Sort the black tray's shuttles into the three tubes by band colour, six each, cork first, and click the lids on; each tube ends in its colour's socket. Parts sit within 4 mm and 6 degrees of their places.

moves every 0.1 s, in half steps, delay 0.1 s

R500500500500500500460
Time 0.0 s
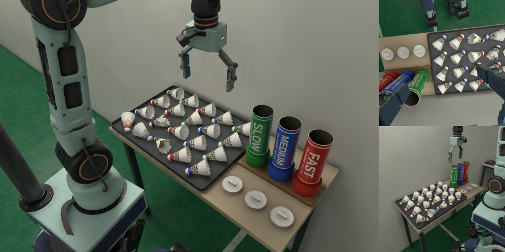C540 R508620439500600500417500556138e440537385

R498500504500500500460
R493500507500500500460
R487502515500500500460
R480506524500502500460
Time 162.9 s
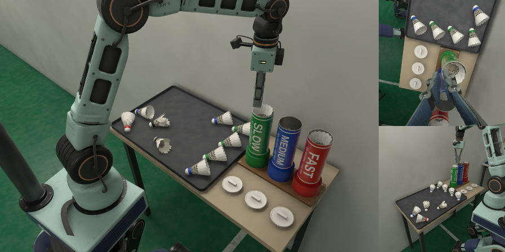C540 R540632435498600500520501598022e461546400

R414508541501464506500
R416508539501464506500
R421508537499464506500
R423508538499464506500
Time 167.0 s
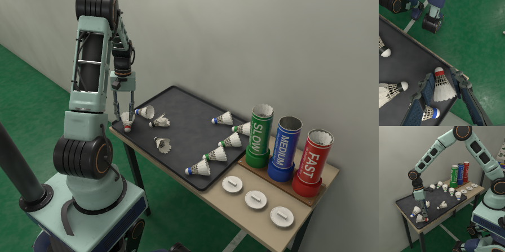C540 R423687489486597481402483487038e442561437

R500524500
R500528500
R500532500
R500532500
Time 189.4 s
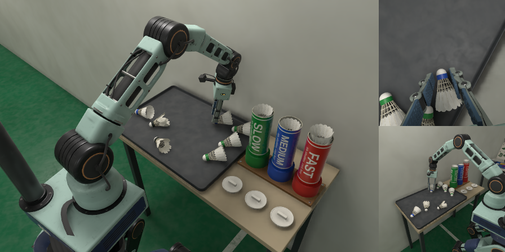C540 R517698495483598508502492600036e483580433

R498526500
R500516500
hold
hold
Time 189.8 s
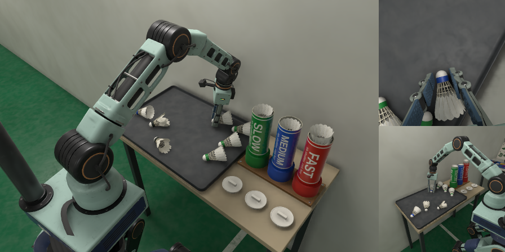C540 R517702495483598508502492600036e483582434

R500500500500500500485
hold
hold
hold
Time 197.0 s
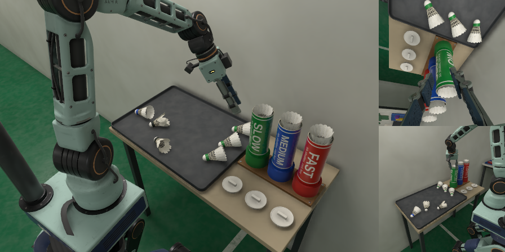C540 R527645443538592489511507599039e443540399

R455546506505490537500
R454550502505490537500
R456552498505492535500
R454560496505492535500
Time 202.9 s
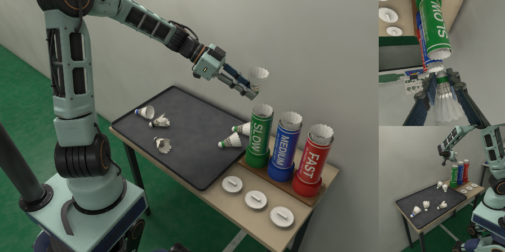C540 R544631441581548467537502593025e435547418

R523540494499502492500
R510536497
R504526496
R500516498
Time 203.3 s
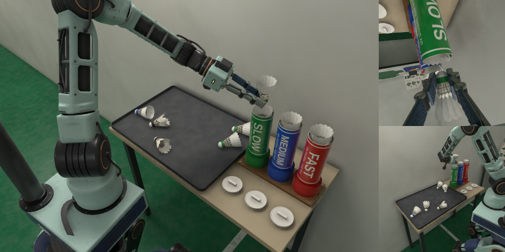C540 R549639440583543465538500592025e436552426

hold
R500502500500500500540
R500500500500500500540
R500500500500500500540
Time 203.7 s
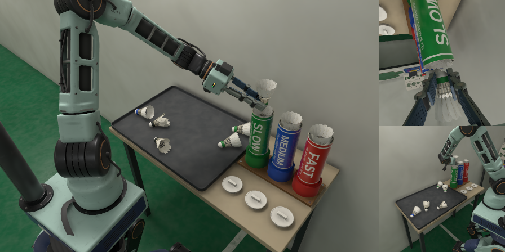C540 R549640440583543465538500592028e436552427

R500500500500500500540
R500500500500500500535
hold
hold
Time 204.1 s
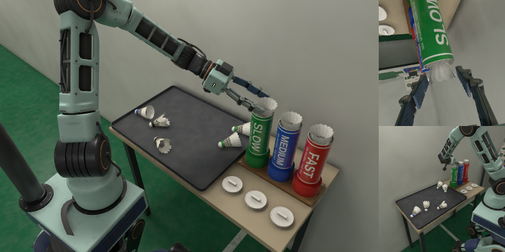C540 R549640440583543465538500592079e436552427

hold
hold
hold
R500496500
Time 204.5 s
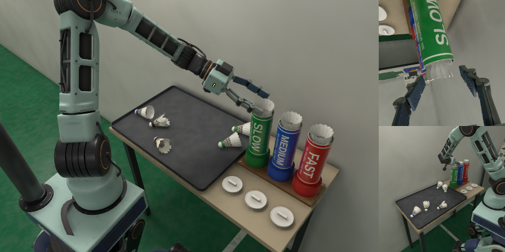C540 R549640440583543465538500592080e436552427

R500490500
R500482500
R500476500502500502500
R500470500505500510500
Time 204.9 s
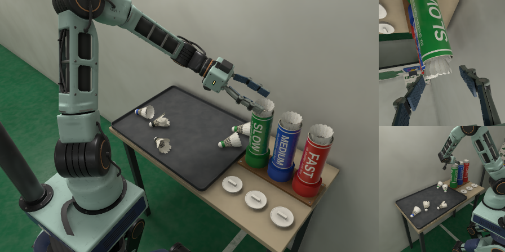C540 R549637440583544466538500592080e435550424

R502468498508500519500
R502474496510502525500
R502482498512502529500
R504490498514500529500
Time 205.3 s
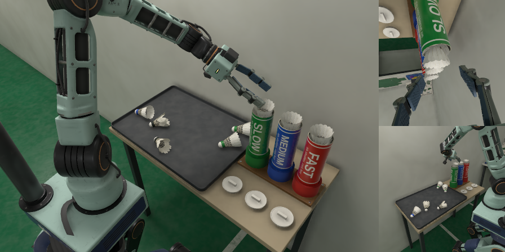C540 R549631439574560469539500592080e439545413

R504492498514500529460
R502496498512500529460
R500498498512502529460
R502498496514502529460
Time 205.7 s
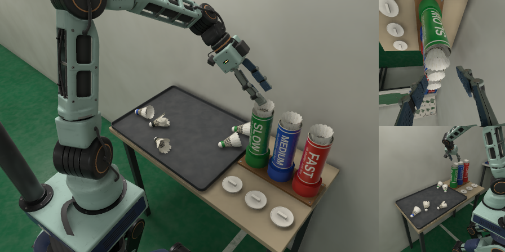C540 R550630439558577475540500592054e444543407

R502496496514500529460
R502498496514500527468
R502498498514500529500
R502500498512500529500
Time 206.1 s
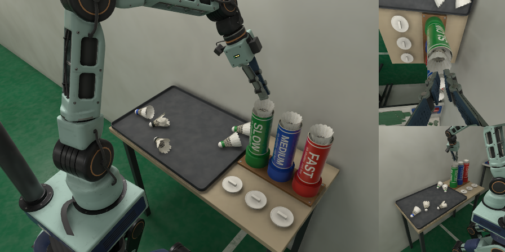C540 R550629438540590483540500592007e450543405

R502500496512502529500
R502500496514502529500
R504500496514500529500
R506508497514500529500
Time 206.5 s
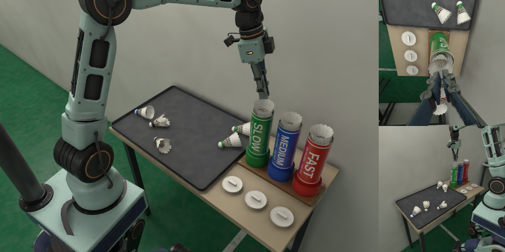C540 R551629437519598491541500591007e459546406

R504516498514500529500
R504528498510500523500
R504536498508502519500
R502534498
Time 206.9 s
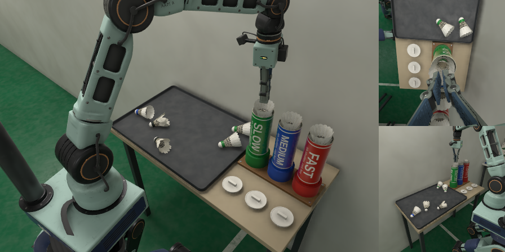C540 R552635437501600499541500591007e469551407

R500530498
R496520500
R500514502
R502512504
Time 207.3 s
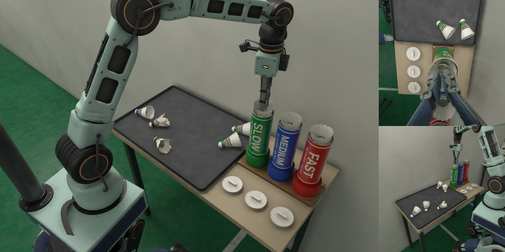C540 R552639437500600500541500591007e470552407

R499514506
R499514506
R499512506
hold
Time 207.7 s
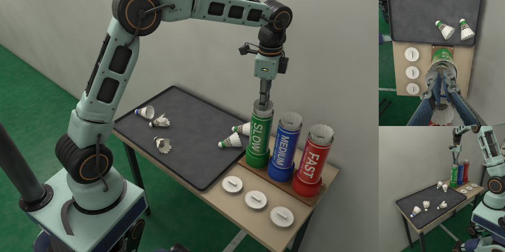C540 R552642438500600500541500591007e471553408

hold
hold
hold
hold
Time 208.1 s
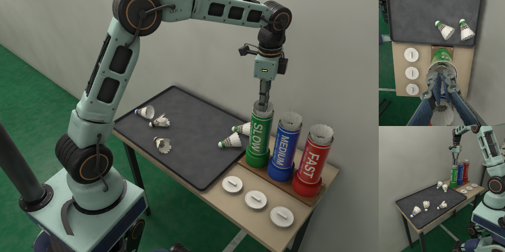C540 R551642438500600500541500591007e471553408

hold
hold
hold
R502504500
R502506500
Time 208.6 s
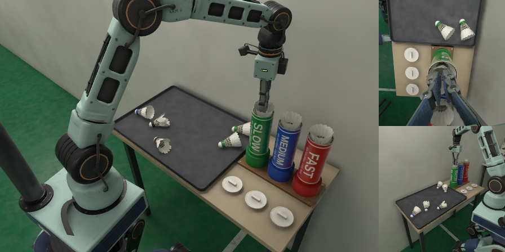C540 R552643438500600500541500591007e471553409

R500508500
R500508500
R500506500
R500506500
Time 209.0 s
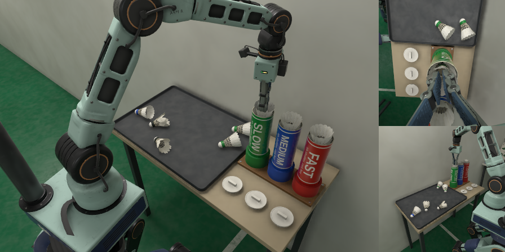C540 R552644438500600500541500591007e471553409

R500506500
R500508500
R500508500
R498506500
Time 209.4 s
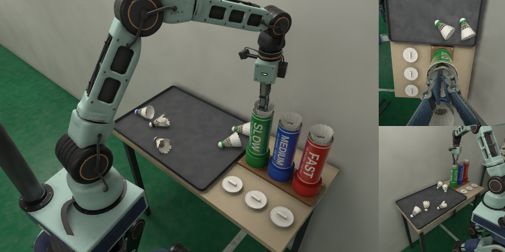C540 R552646438500600500541500591007e472554409

R498506500
R500508500
R500508500
R500508500
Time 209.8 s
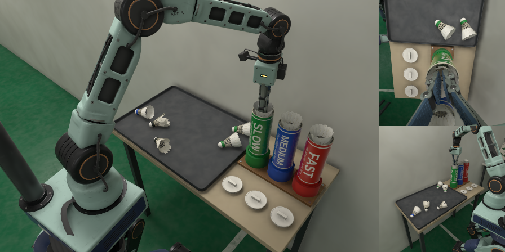C540 R552647438500600500541500591007e472554409

R500506500
R500506500
R500506500
R500506500
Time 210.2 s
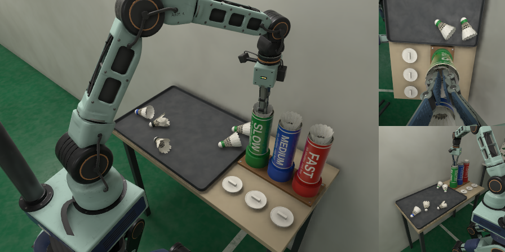C540 R552649438500600500541500591007e472554409

R500506500
R502506500
R502508500
R500508500
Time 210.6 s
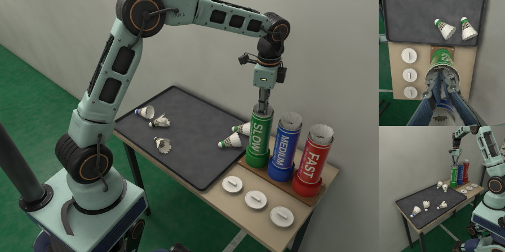C540 R552650438500600500541500591007e473554410

R500506500
R500506500
R500506500
R498506500
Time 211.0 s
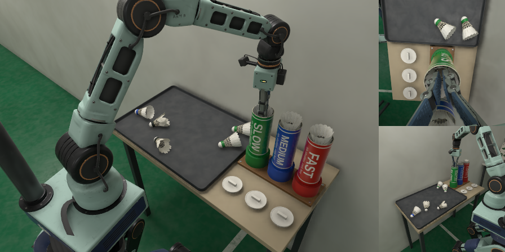C540 R552652438500600500541500591007e473555410

R498506500
R500506500
R500506500
R500508500
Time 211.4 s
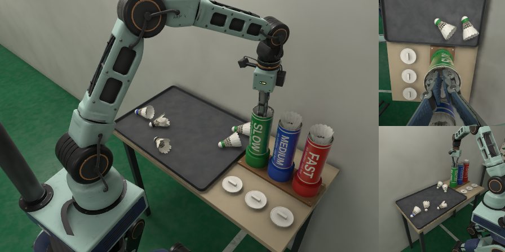C540 R552653438500600500541500591007e473555410

R500508500
R500510500
R500510500
R500500500
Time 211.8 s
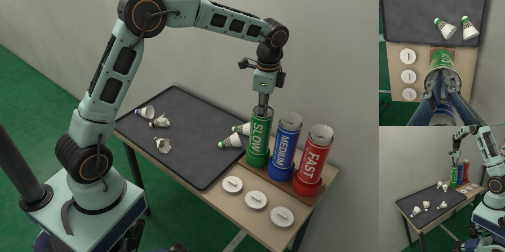C540 R552654438500600500541500591006e473555410

hold
hold
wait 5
R500504500
R500506500
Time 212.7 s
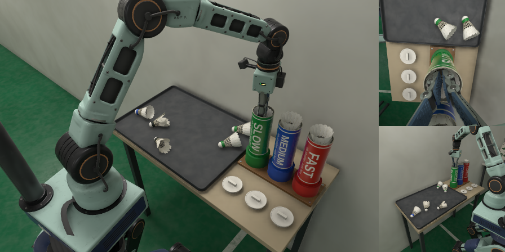C540 R552654438500600500541500591006e473555410

R500508500
R500508500
R500500500
hold
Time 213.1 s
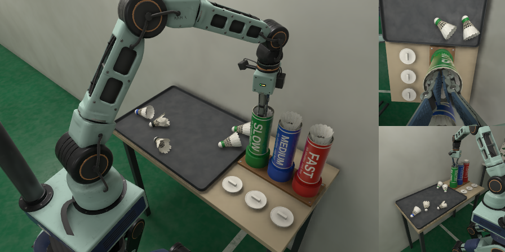C540 R552654438500600500541500591006e473555410

hold
hold
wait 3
R500502500
R500504500
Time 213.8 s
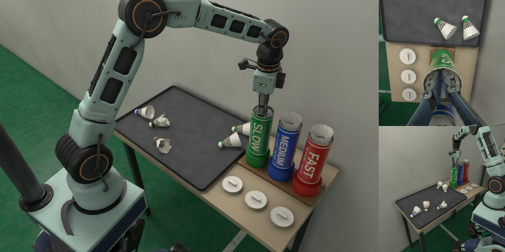C540 R552654438500600500541500591006e473555410

R500506500
R500508500
R500508500
R500508500
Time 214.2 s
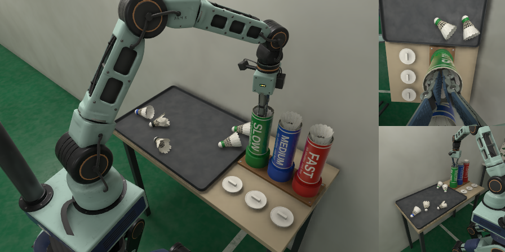C540 R552655438501600500541500591006e473555410

R500510500
R500510500
R500500500
hold
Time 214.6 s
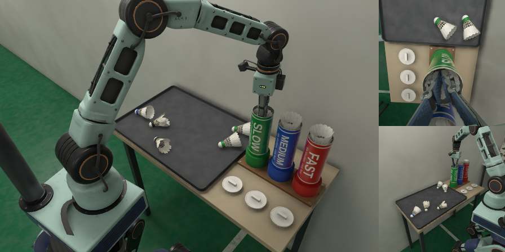C540 R552656438500600500541500591006e474556411

hold
hold
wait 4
R498500502
hold
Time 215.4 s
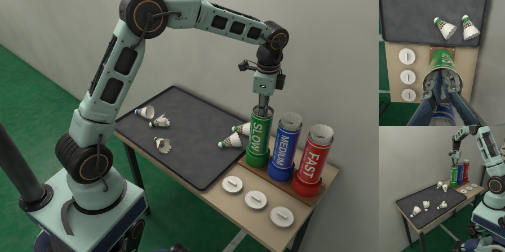C540 R552655438500600500541500591006e473556411

R498498502
R498498502
hold
R498500502
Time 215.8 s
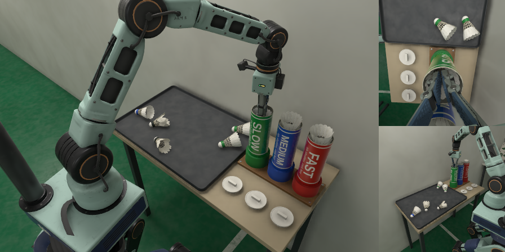C540 R551655439500600500541500591006e473555411

hold
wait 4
R500500502
R498500502
R498500502
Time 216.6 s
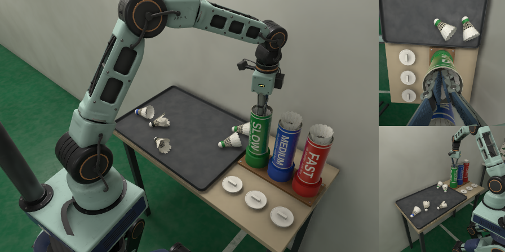C540 R551655439500600500541500591006e473555411

R498500502
hold
R498500502
R498500502
